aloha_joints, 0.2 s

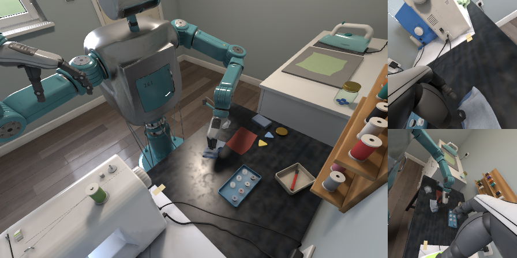R joints 86 75 -11 109 127 -115 -6, 310 -360 452, 0 0 -100, 50 87 0, 96, tips 15 -12 123, 21 106 124, 4 106 125. L joints 79 25 -86 94 69 -51 3, 504 -2 62, -1 2 -100, -40 92 2, 13, tips 15 -27 124, 15 -66 125, 6 -43 74. Torso joints 242. Camera 841 -398 693, -53 46 -71, 72 69 -9
[1.378, 0.445, -1.494, 1.641, 1.200, -0.883, 0.048, 0.13, 0.015, -0.027, 0.124, 0.015, -0.066, 0.125, 0.006, -0.043, 0.074, 1.502, 1.312, -0.184, 1.899, 2.213, -2.010, -0.103, 1.00, 0.015, -0.012, 0.123, 0.021, 0.106, 0.124, 0.004, 0.106, 0.125, 0.242]

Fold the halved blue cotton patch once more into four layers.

[1.331, 0.385, -1.518, 1.611, 1.054, -0.864, 0.208, 0.13, 0.015, -0.027, 0.124, 0.015, -0.066, 0.125, 0.006, -0.043, 0.074, 1.502, 1.311, -0.184, 1.899, 2.213, -2.010, -0.103, 1.00, 0.015, -0.012, 0.123, 0.021, 0.106, 0.124, 0.004, 0.106, 0.125, 0.242]
